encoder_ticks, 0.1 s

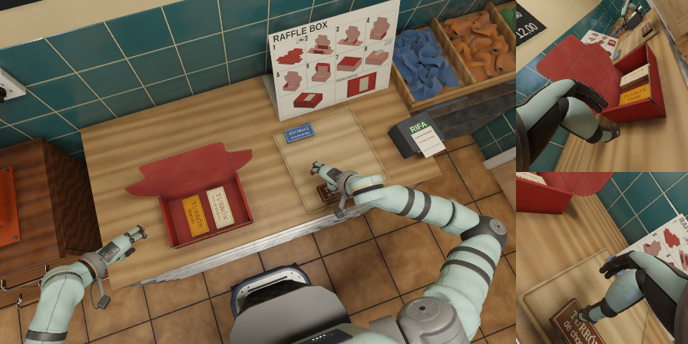R joints 27 66 -32 128 68 -79 63, 423 -238 104, 0 1 -100, 95 30 0, 66, tips 13 0 105, 18 79 106, 3 79 105. L joints 12 82 -16 112 127 -50 -32, 422 306 152, 15 -22 -96, -54 80 -26, 35, tips 12 -16 104, 18 -63 105, 3 -64 105. Torso joints 309. Base. Camera 251 31 1010, 28 -10 -95, -33 -94 1
2355,2802,1687,3501,2822,1147,2770,66,13,0,105,18,79,106,3,79,105,2188,2980,1868,3320,3490,1485,1687,35,12,-16,104,18,-63,105,3,-64,105,309,0,0,2048

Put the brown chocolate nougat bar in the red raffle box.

2290,2850,1724,3514,2788,1153,2847,66,13,0,105,18,79,105,3,79,105,2189,2981,1868,3320,3489,1485,1688,35,12,-16,104,18,-63,105,3,-64,105,309,0,0,2048
